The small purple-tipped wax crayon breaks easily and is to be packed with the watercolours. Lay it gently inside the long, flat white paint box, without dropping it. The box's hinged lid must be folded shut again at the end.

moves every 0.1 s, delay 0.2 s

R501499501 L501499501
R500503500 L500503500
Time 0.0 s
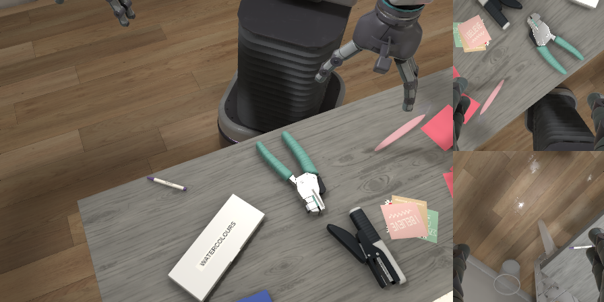C557 R437620411500600500593500462126t500425646i512574647m488574647e412603494 L559626364500600500407500538126t500575645i512426647m488426647e641609394

R500512499e498512494 L499512499501500500500e497513494
R499522498501500500500e496523491 L499522498e497524490
R499530497e494530490 L500530498501500499500e498531488
R500528498e494528493 L500528499e500529490
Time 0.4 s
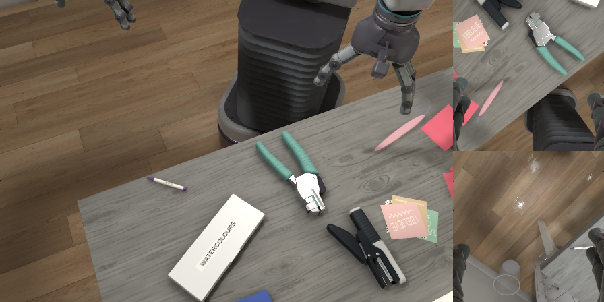C557 R437624411500600500593500462126t500425646i512574647m488574647e411604494 L559630364500600501407500538126t500575645i512426647m488426647e641610394

R501522503500500500500e494524497 L501522502e501524492
R502515505e496520497 L502516504e501520494
R502510505499500500500e497515497 L502510504e500515494
R502506504e498515495 L502506504499500501500e498515494
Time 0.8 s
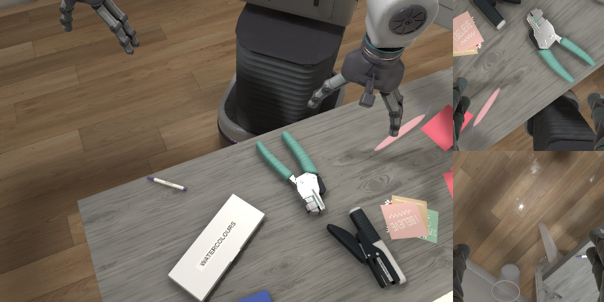C557 R437636409500600502593500462126t500425646i512574647m488574647e408616492 L558642363501600501407500538126t500575645i512426647m488426647e641623390

R501500503499500500500e499510495 L501499503e497510494
R501495502
L501494503
hold
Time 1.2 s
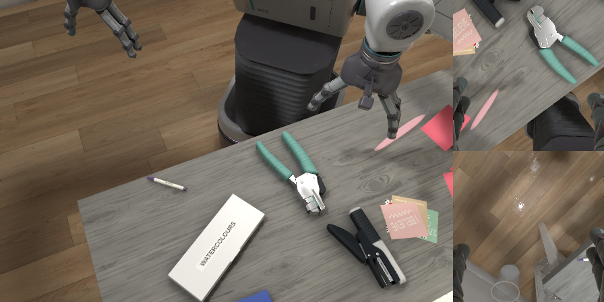C557 R437639410500600500593500462126t500425646i512574647m488574647e407622492 L559644363500600500407500538126t500575645i512426647m488426647e642628388

hold
L499502499
hold
hold
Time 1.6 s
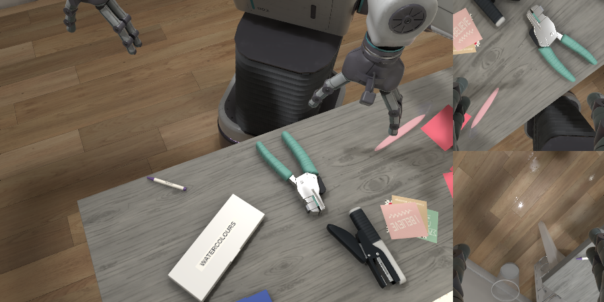C557 R437638411500600500593500462126t500425646i512574647m488574647e407622492 L559644364500600500407500538126t500575645i512426647m488426647e642628389

hold
hold
hold
hold
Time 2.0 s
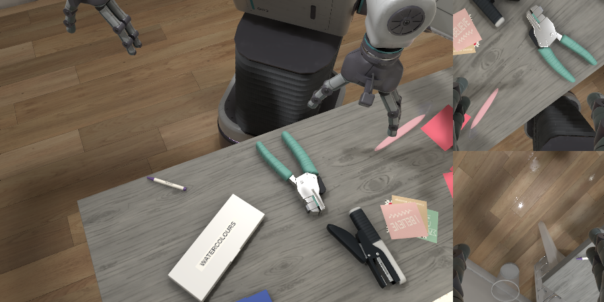C557 R437638411500600500593500462126t500425646i512574647m488574647e407622492 L559644364500600500407500538126t500575645i512426647m488426647e642628389

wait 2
L492502494500501500500t500499500i500501500m500501500e491496496
L481507487500502500500t500494502i500504502m500504502e482491494
L469511479500504500500t500498500i500502500m500502500e475484495
L462514474499505500500t500496501i500503501m500503501e467480494
L459514472499505500500t500489503i500509502m500509502e461488491
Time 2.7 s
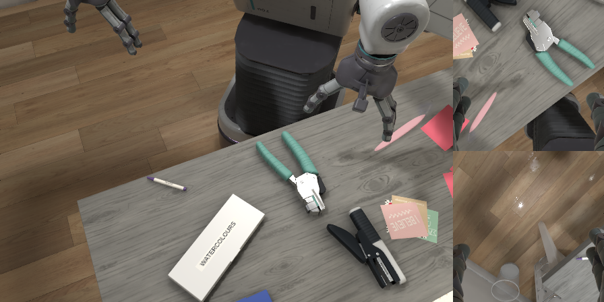C557 R438638411500600500593500462126t500425646i512574647m488574647e407622492 L555646361500600500408500539126t500573646i512427647m488427647e639626388

L458515471499505501500t500497499i500503499m500503499e455497487
L458517471499505501500e453503487
L458517470499505501500t500502497i500500498m500500498
L458517470499505500500t500498499i500503499m500503499
